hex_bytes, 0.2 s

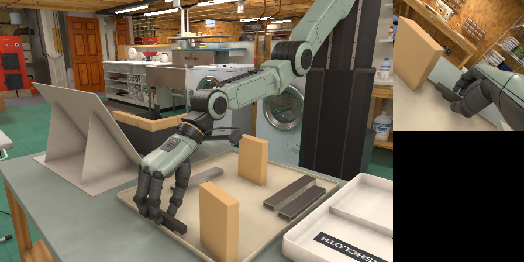R -76 335 539, -13 98 -12, -71 -18 -68, 24, tips 19 35 149, 31 78 150, 8 78 150, -13 48 80. Base. Camera 370, 0 28 96, 100 2 0

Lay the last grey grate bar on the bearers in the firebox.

800800800800800800E158018258008007D98018007E6800800800800800800800
